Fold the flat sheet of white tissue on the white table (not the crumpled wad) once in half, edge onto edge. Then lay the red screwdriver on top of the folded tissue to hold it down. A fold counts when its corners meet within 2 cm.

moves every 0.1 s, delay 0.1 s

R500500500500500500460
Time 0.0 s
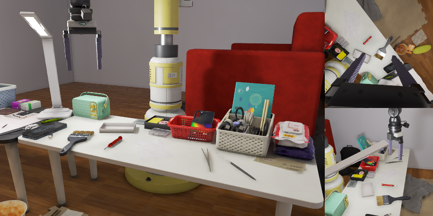C515 R440529472500600500406500465080e460405505

R506505501500505500460
R514514502500513500460
R523523504500521500468
R531528504500527500500
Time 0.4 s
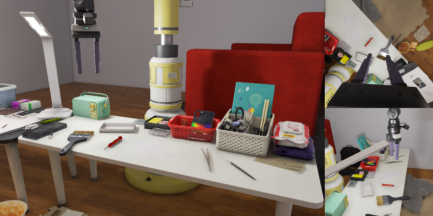C515 R445535472500600500402500483027e462408503

R534532505500531500500
R535533505500532500500
R535532504500532500500
R535532504499532500500
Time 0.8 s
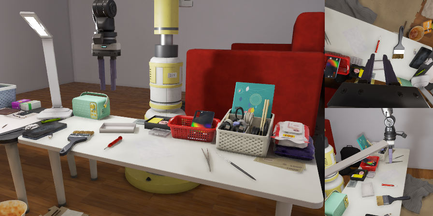C515 R461549474500600501405500530024e471419499

R534533505499532500500
R534533505500532500500
R535532504500532500500
R535533505499532499500
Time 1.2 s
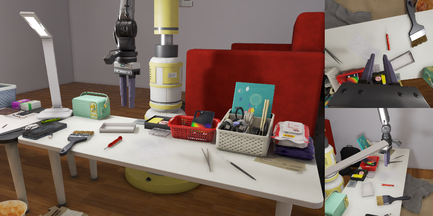C515 R476564476499600500430499572024e482431496

R531537505499531499500
R527542504500529500500
R521539502500523500500
R513531502499517500500
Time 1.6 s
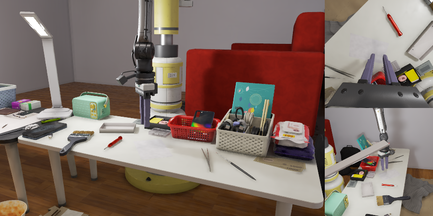C515 R489581478500600501466499594024e492448497

R507519500499510500500
R503508500
hold
R500500501500500500500
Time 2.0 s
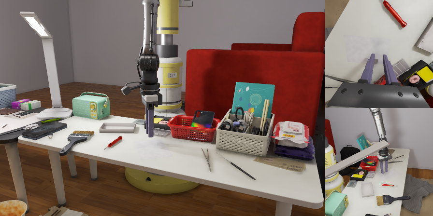C515 R490586478500600500475500597024e494454498

hold
hold
R500502500
R499508499
R499514499
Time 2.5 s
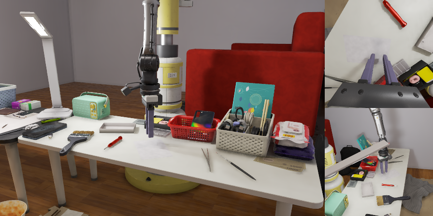C515 R490588478500600500475500597024e494456499

R499514499
R500511499
R500509499
R500508500
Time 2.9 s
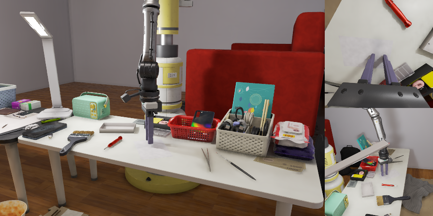C515 R490593478500600500475500597024e494462501

R500505499
R500502500
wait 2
R500502501500501500497
hold
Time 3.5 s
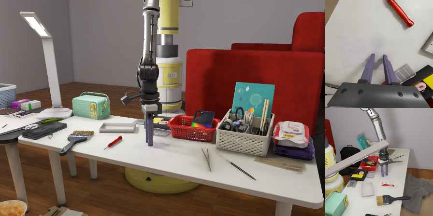C515 R490594477500600500475500597021e494463502

R500502501500500500497
hold
R500502501500500500497
hold
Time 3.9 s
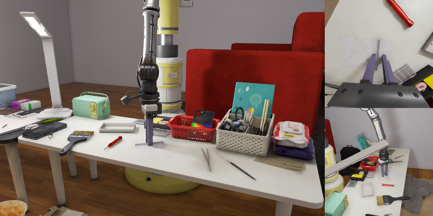C515 R490594477500600500475500597016e494463502

R500502501500500500497
hold
R500502501500500500497
hold
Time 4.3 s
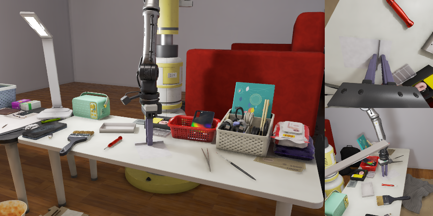C515 R490594477500600500475500597010e494463502

R500502501500500500497
hold
R500502502500500500497
hold
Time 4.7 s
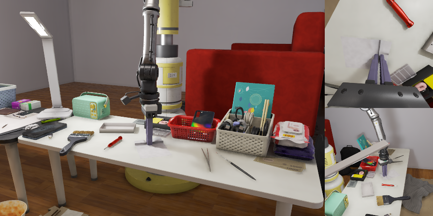C515 R490594477500600500475500597002e494463502

hold
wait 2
R500502501501500500507
hold
R500502502500500500500
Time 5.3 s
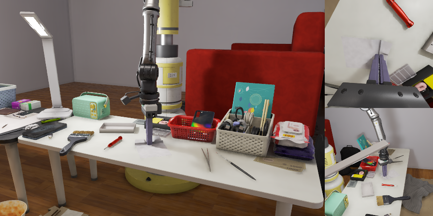C515 R490594477500600500475500597002e494463502

hold
hold
hold
R500494501500500500490
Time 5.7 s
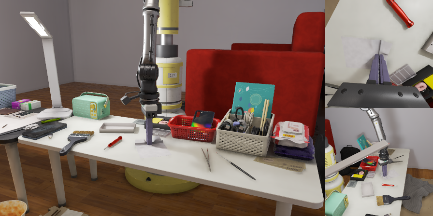C515 R490594477500600500475500597002e494463502

R500486501
R499475500
R499467504
R499462504
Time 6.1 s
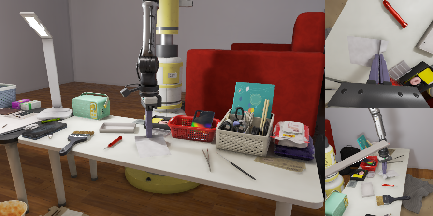C515 R490584478500600499475501597002e493451498

R499462506
R498467506
R498474505
R500482501
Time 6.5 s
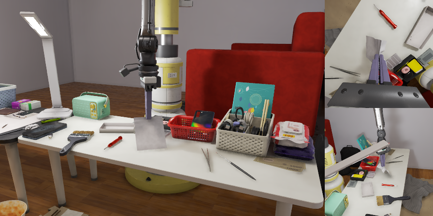C515 R489569481500600499475501597002e492435495

R501489497
R503497488
R505504478
R507507473
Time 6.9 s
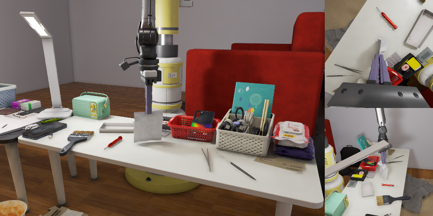C515 R490567475500600500475500597002e493434494

R508507470
R508511471
R507516474
R506519477
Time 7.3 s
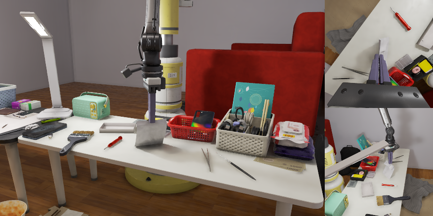C515 R494572463500600500475500597002e497444495

R505519480
R503513488
R502507494
R501503497
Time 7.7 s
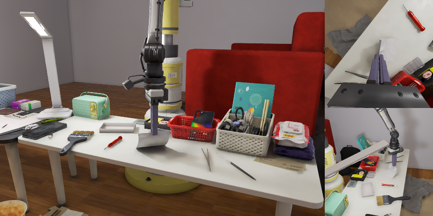C515 R495578457500600500475500597002e499455497

R500501498
hold
hold
hold
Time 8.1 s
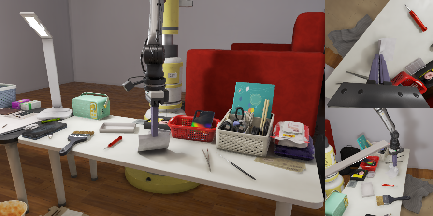C515 R495579456500600500475500597002e499455497

hold
hold
R499505501500499500500
R498511504500498500500
R497513509500498500500
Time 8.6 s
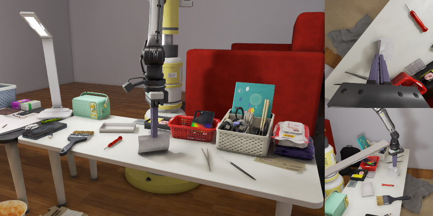C515 R495581457500600500474500597002e498458498

R496512513500498500500
R494510517500498500500
R494508518500498500500
R495505515
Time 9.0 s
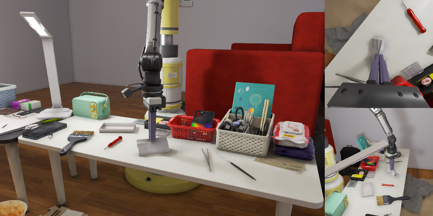C515 R492586464500600500471500596002e496459499

R497503510
R499504503
R501507498
R502509494
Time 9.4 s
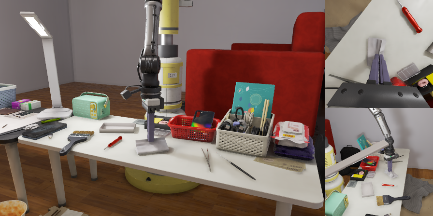C515 R492588466500600500471500596002e496461500

R503510492
R503510491
R502509492
R502507495
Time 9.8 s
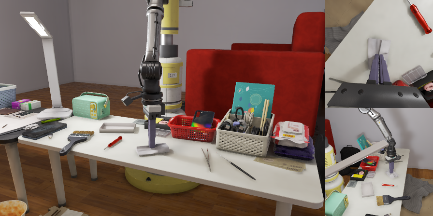C515 R493592463500600500471500596002e497470504

R501505497499500500500
R500503498e501506506
Re500505505
hold
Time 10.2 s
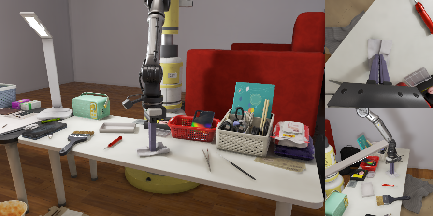C515 R493594462500600499471501596002e498473506

hold
hold
R500500500500500500516
hold
hold
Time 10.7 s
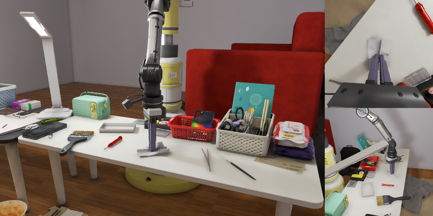C515 R493594462500600499471501596017e498473507

hold
hold
hold
R496489502500497500510
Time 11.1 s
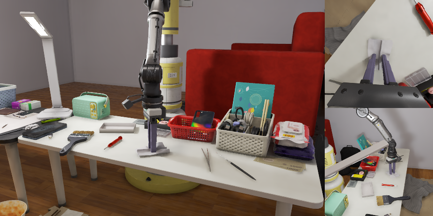C515 R493594462500600499471500596018e498473507

R491479505500492500500
R478479510500483500500
R466487519500474500500
R461492521500470500500
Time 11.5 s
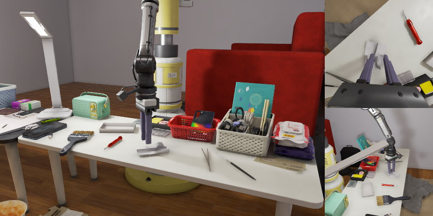C515 R484586467500600499448501585028e490459502

R459495521501469500500
R459499520501468501500
R461504520501469501500
R468505517501475500500
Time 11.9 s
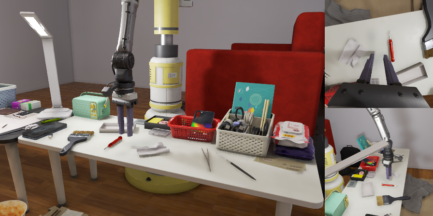C515 R466585476500600500414500552028e477456505

R477504512500482500500
R488502506500490501500
R496500502
hold
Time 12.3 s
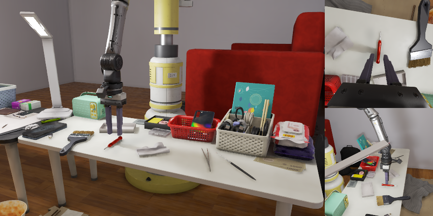C515 R460586480500600500407500536028e472457507

R500500499500500500500
hold
R500500500
R500501500
R501509498
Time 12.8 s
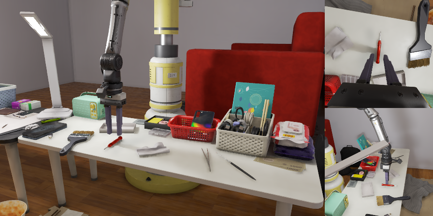C515 R460586479500600500407500536028e472457507

R501517497
R501518498500501500500
R500515499
R500509500
